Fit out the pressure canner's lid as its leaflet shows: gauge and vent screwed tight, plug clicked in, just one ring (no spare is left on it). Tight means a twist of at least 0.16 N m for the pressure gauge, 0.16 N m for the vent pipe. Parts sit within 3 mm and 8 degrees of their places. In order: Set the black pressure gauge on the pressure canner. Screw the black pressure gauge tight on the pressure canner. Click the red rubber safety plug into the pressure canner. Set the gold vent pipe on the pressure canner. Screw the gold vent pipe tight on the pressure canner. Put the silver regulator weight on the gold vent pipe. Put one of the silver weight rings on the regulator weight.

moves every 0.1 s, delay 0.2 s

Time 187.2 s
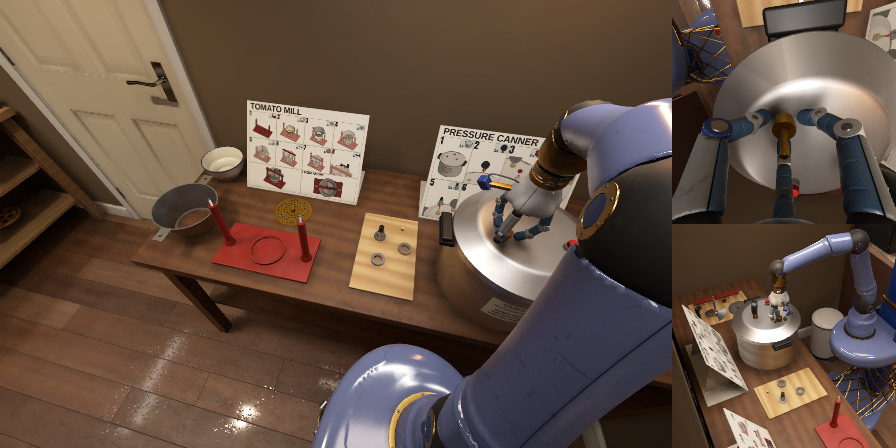C551 R590619344500600502565499576036t500474647i522513647m478513647e552533276

R500500500500449500500
R500500500500449500500
R500500500500449500500
R500500500500448500500
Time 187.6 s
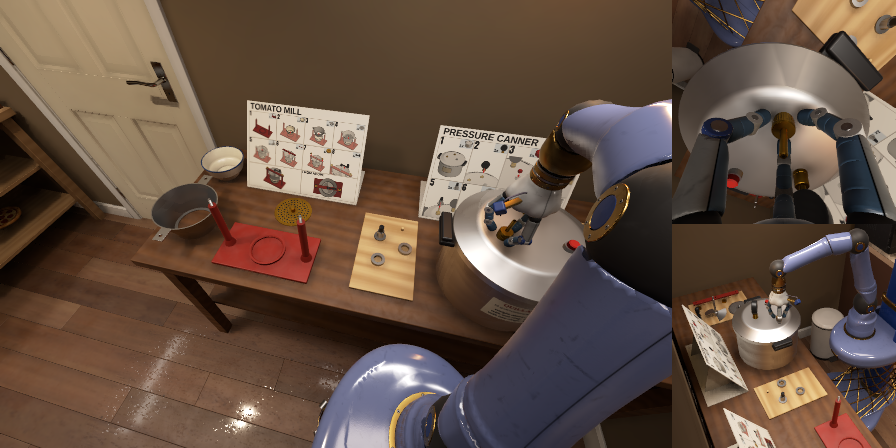C551 R591619342499600502493498600036t500474647i522513647m478513647e553533275

R500500500500449500500
R500499500500449500500
R501499500500449500500
R501499500500450500500
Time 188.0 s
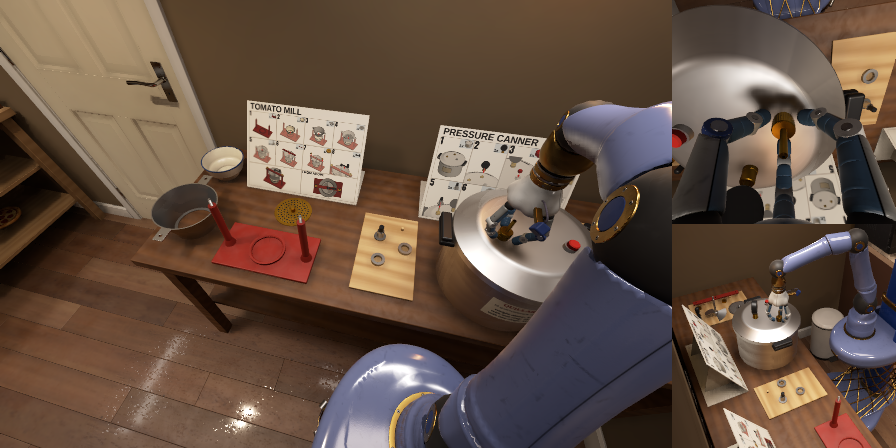C551 R591619342498600500425498566036t500474647i522513647m478513647e554533275

R500500500500459500500
R499500500500471500500
R500500500500484500500
hold
